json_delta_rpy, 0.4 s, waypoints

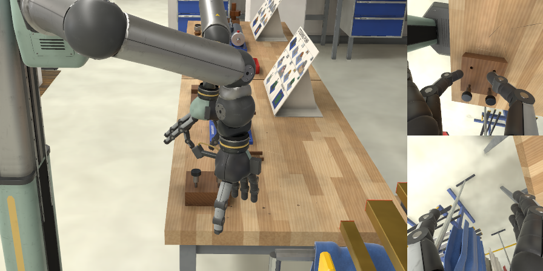R 477 -416 190, 1 3 -100, 43 90 3, 122, tips 0 -71 144, 23 69 147, 0 69 147, -23 69 147. L 408 26 135, -10 0 -99, 99 5 -10, 39, tips 0 29 144, 23 -102 129, 0 -28 146, -23 -102 130. Base. Camera 415 -1407 806, 0 91 -41, 100 1 1

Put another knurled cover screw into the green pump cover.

{"right": {"position": {"x": -0.1, "y": 0.3, "z": 0.1}, "rotation": {"roll": -0.5, "pitch": 0.2, "yaw": -0.7}, "thumb": {"thumb_x": 0.0, "thumb_y": 0.2, "thumb_z": 0.1}, "index": {"index_x": 0.0, "index_y": 0.8, "index_z": 0.4}, "middle": {"middle_x": 0.0, "middle_y": -0.1, "middle_z": 0.0}, "ring": {"ring_x": 0.0, "ring_y": -0.1, "ring_z": 0.1}}, "left": {"position": {"x": -12.5, "y": -87.4, "z": -12.0}, "rotation": {"roll": -0.2, "pitch": 0.0, "yaw": -0.1}, "thumb": {"thumb_x": 0.0, "thumb_y": 0.1, "thumb_z": -0.1}, "index": {"index_x": 0.0, "index_y": 0.0, "index_z": -0.2}, "middle": {"middle_x": 0.0, "middle_y": -0.1, "middle_z": -0.1}, "ring": {"ring_x": 0.0, "ring_y": -0.1, "ring_z": -0.1}}, "base": {"forward": -0.1, "left": 0.1, "turn_left": 0.0}}
